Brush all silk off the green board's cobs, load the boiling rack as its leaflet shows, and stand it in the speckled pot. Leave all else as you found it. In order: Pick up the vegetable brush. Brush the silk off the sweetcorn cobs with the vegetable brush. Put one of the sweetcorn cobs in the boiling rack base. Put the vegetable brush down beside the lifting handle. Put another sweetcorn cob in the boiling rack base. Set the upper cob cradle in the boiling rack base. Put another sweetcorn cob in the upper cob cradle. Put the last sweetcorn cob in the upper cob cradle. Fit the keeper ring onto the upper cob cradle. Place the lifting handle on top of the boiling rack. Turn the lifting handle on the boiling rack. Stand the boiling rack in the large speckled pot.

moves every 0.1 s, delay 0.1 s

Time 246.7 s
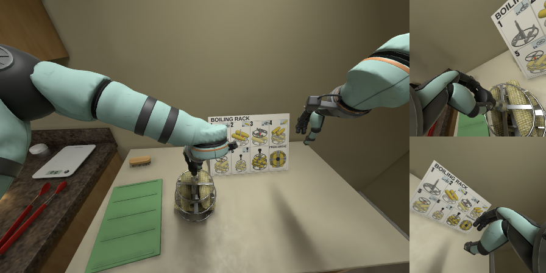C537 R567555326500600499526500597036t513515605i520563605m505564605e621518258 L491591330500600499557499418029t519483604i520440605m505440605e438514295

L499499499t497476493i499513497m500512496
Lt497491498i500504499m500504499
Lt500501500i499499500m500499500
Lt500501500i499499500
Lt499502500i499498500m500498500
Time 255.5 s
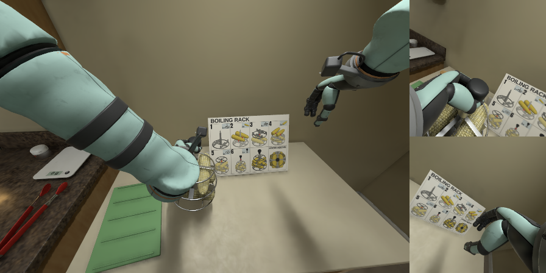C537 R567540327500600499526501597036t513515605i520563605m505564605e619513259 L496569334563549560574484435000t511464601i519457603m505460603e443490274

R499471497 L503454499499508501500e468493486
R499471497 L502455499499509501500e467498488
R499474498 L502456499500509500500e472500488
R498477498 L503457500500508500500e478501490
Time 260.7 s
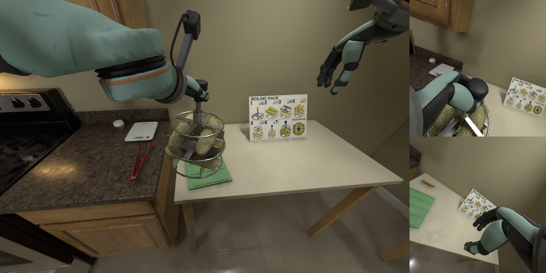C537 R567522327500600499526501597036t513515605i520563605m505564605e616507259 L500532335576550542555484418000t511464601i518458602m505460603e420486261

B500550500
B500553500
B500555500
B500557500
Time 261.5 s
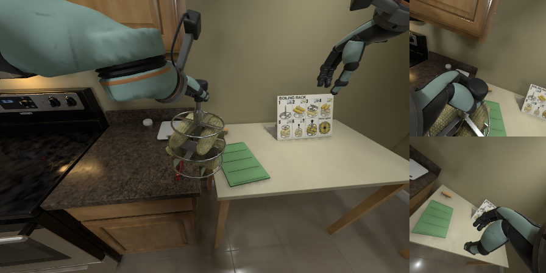C537 R567522327500600499526501597036t513515605i520563605m505564605e617507260 L501532335576549542555484418000t511464601i518458602m505460603e421486262

B500568500
Lt506472483 B500569500
B500570500
B500571500
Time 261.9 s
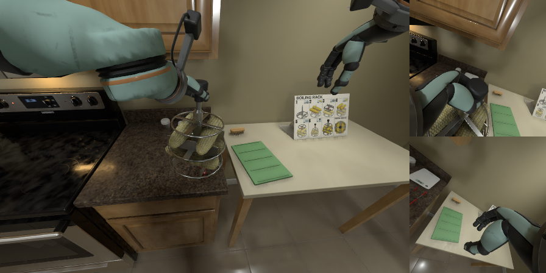C537 R567522327500600499526501597036t513515605i520563605m505564605e618507260 L501532335576550542555484418000t511464601i518458602m505460603e422486262

B500572500
B500573500
B500574500
B500574500
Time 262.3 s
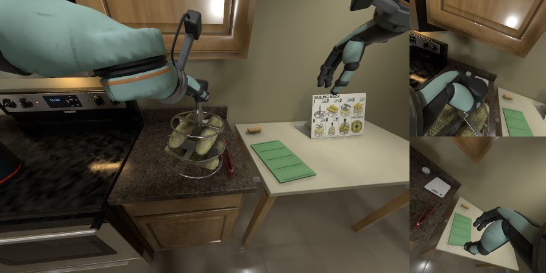C537 R567522327500600499526501597036t513515605i520563605m505564605e618507260 L501532335576549542555484418000t511464601i518458602m505460603e423486262

B500574500
B500574500
B500573500
B500573500
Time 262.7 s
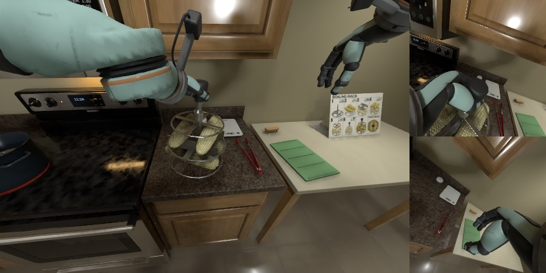C537 R567522327501600499526500597036t513515605i520563605m505564605e619507260 L501532335576549542555484418000t511464600i518458602m505460603e423486262

B500572500
B500571500
B500570500
B500569500
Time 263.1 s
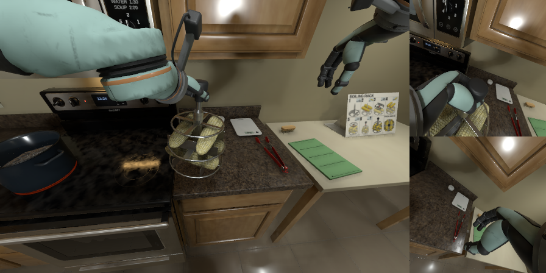C537 R567522327500600499526500597036t513515605i520563605m505564605e614507259 L501532335576549542555484418000t511464600i518458602m505460603e419486262

B500567500
B500565500
B500563500
B500561500
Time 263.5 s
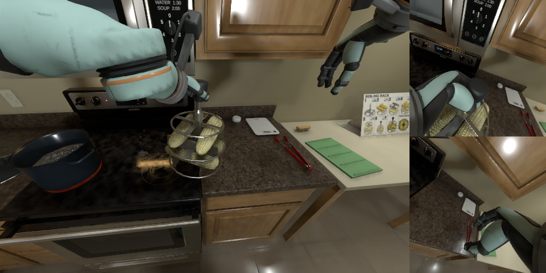C537 R567522327501600499526500597036t513515605i520563605m505564605e618507260 L501532335576549542555484418000t511464600i518458602m505460603e423486262

B500559500
B500557500
B500554500
B500551500
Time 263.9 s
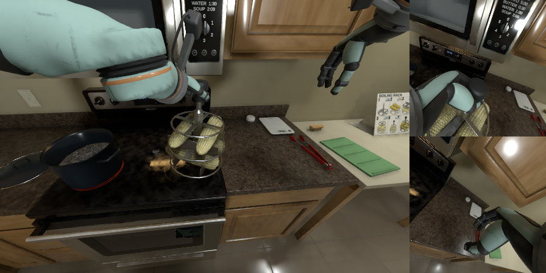C537 R567522327501600499526500597036t513515605i520563605m505564605e618507259 L501532335576549542555484418000t511464600i518458602m505460603e422486262

B500548500
B500545500
B500543500
B500540500
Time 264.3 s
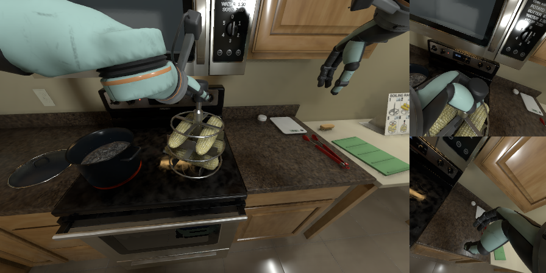C537 R567522327501600499526500597036t513515605i520563605m505564605e617507259 L501532335576549542555484418000t511464600i518458602m505460603e422486262

Li498514493m498516488 B500536500
B500532500
B500528500
B500525500
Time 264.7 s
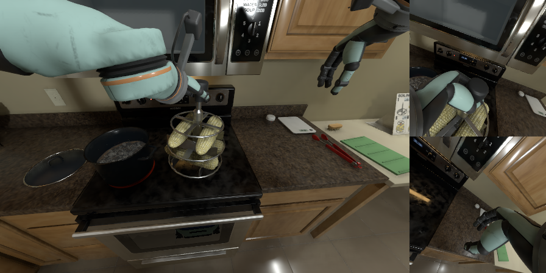C537 R567522327501600499526500597036t513515605i520563605m505564605e617507259 L501532335576549542555484418000t511464600i518458603m505460603e421486262

B500522500
B500517500
B500513500
B500510500
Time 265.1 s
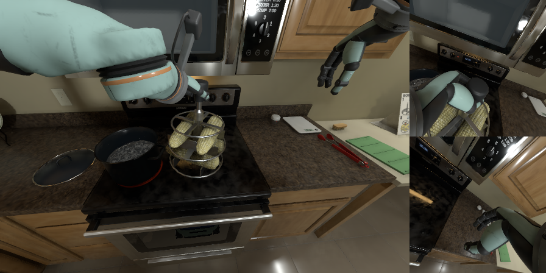C537 R567522327501600499526500597036t513515605i520563605m505564605e616507259 L501532335576549542555484418000t511464601i518458603m505460603e420486262

B500507500
hold
B502507500
B505518500
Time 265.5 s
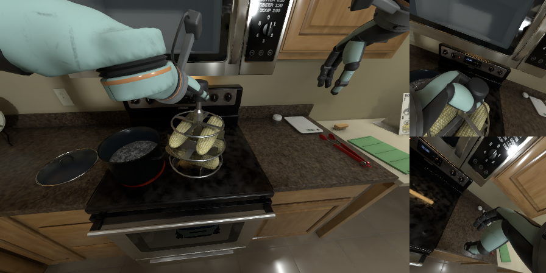C537 R567522327501600499526500597036t513515605i520563605m505564605e615507259 L501532335576549542555484418000t511464601i518458603m505460603e419486262

B509531500
B512541500
B514550500
B515556500
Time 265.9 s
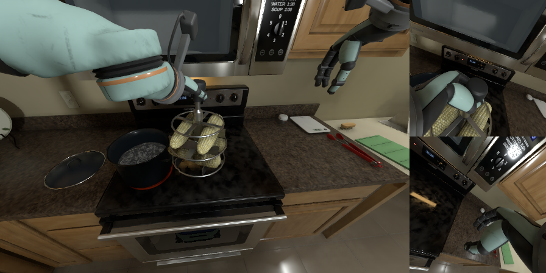C537 R565522327500600499526501597036t513515605i520563605m505564605e614506260 L499532335576549542555484418000t511464601i518458603m505460603e418487261

B516558500
L504495495500500502500 B515557500
B514553500
B513546500
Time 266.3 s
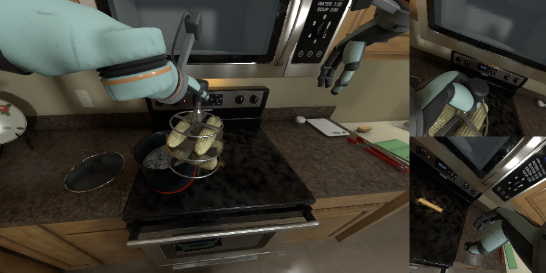C537 R567522327501600499526500597036t513515605i520563605m505564605e619507258 L501532335576549542555484418000t511464601i518459602m505460603e423486261

B510537500
B507525500
B504512500
hold
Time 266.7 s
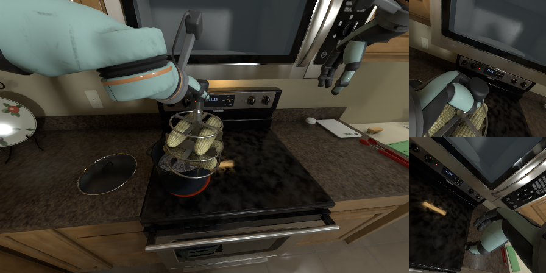C537 R567522327501600499526500597036t513515605i520563605m505564605e618507258 L501532335576549542555484418000t511464600i518459602m505460603e422486261

hold
hold
hold
hold
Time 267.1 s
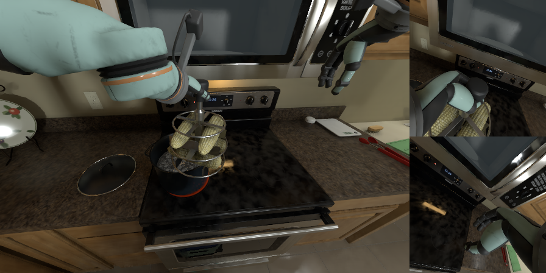C537 R567522327500600500526500597036t513515605i520563605m505564605e613507259 L501531335576550542555484418000t511464601i518459602m505460603e417486262

hold
hold
hold
hold
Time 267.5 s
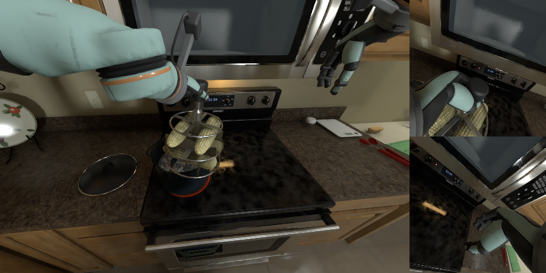C537 R567522327501600499526500597036t513515605i520563605m505564605e615507259 L501532335576550542555484418000t511463600i518459602m505460603e420486261

hold
hold
L496496498
hold
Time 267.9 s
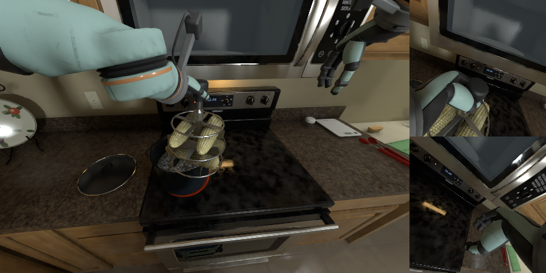C537 R567522327500600499526501597036t513515605i520563605m505564605e614507259 L501532335576550542555484418000t511464600i518459602m505460603e418486262

hold
hold
Lt506473484m498516488
hold
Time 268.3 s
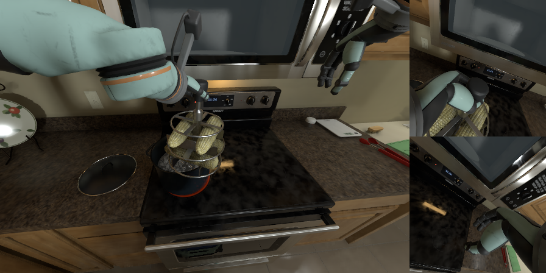C537 R567522327501600499526500597036t513515605i520563605m505564605e614507259 L501532335576550542555484418000t511464600i518459602m505460603e419486262

L499496497
hold
hold
L491498505
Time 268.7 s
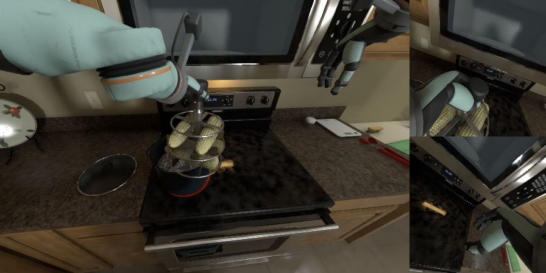C537 R567522327500600499526500597036t513515605i520563605m505564605e614507259 L501532335576550542555484418000t511464600i518459602m505460603e419486262

L485500514
L480502521
L477504525
L476504525500500500500
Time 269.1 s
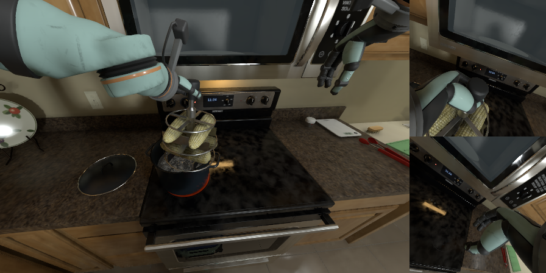C537 R567522327500600499526500597036t513515605i520563605m505564605e614507259 L495534343576550542555484418000t511464600i518459602m505461602e415489265

L477503523501500498500
L479502519501500498500e490511509
L482500515501500498500e492509507
L487498511501499498500e495508505
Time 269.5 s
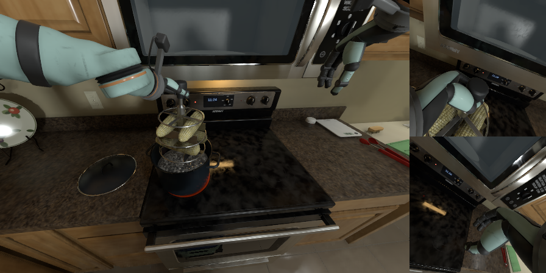C537 R567522327501600499526500597036t513515605i520563605m505564605e615507259 L486537354578546542554483418000t511464600i518459602m505461602e410495269

L490498507500499499500e497506504
L494498502e499503502
L498496498e501500501
Le502499501
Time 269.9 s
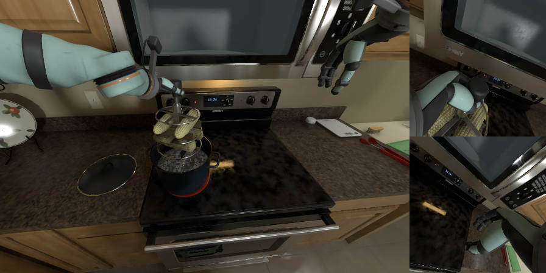C537 R567522327501600499526500597036t513515605i520563605m505564605e615507259 L482537358579544543555482418000t511463600i518459602m505461602e407498270

Le503498500
hold
hold
hold
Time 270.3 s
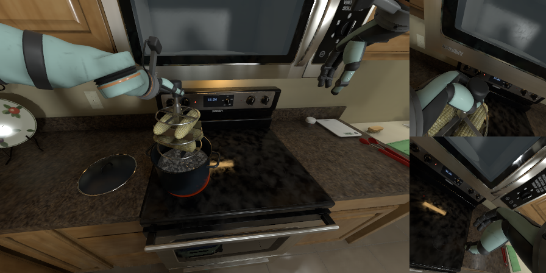C537 R567522327500600499526500597036t513515605i520563605m505564605e614507259 L482537358579544543555482418000t511464600i518459602m505461602e407498270

hold
hold
hold
Lt505473484m498515489
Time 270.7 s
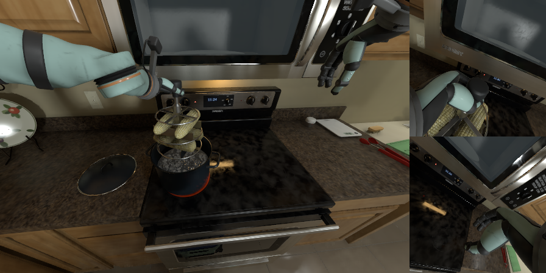C537 R567522327501600499526501597036t513515605i520563605m505564605e614507259 L482537358579544543555482418000t511464600i518459602m505461602e407498270

hold
L498496496
hold
hold
L500503498
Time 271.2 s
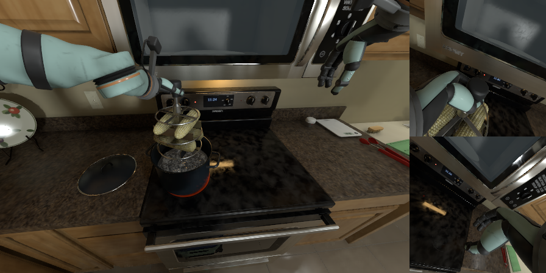C537 R567522327500600499526500597036t513515605i520563605m505564605e614507259 L482537358579544543555482418000t511464600i518459602m505461602e407498270

L501511499
L500515499e500508509
L499517498500500500500e499509509
L499522497e499511512
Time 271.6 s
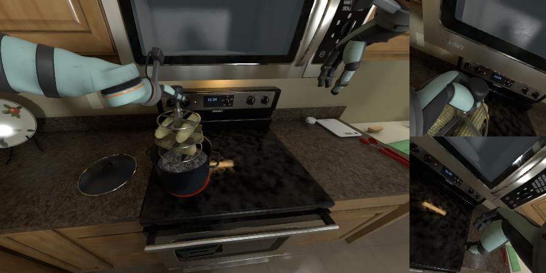C537 R567522327501600499526500597036t513515605i520563605m505564605e614507259 L483543358579544543555482418000t511463600i518459602m505461602e407500273

L499527496e499514514
L499530497e500516515
L499531497e501518515
L499529497e501518515
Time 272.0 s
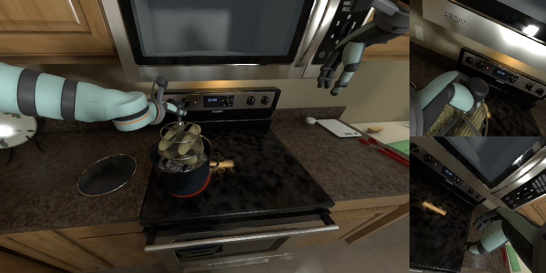C537 R567523327501600499526500597036t513515605i520563605m505564605e615507259 L483556358579544543555482418000t511463600i518459602m505461602e405507279

L499528497e501518514
L500521497e501516511
L500517497e495524511
L501514497500501501500e480554514
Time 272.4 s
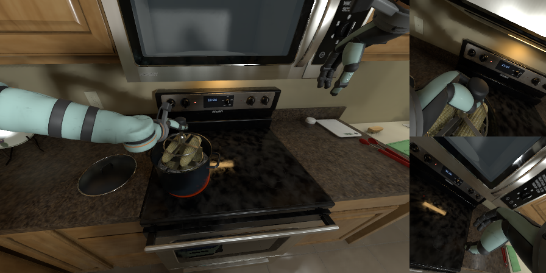C537 R567522327501600499526501597036t513515605i520563605m505564605e615507259 L483570358579544543555482418000t511463600i518459602m505461602e405516285

L498508497499501501500e474564510
L494503498e486541504
L497498498500500500500e495512500
Le501502501
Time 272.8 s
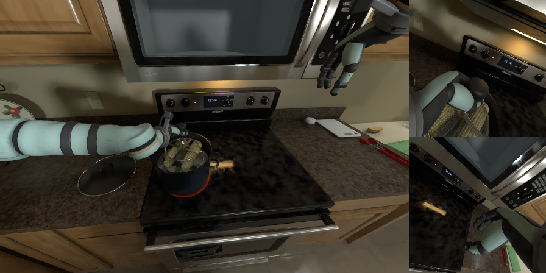C537 R567523327501600499526500597036t513515605i520563605m505564605e615507259 L483576358579545542554481418000t512463600i518459602m505461602e396537289

hold
hold
hold
hold
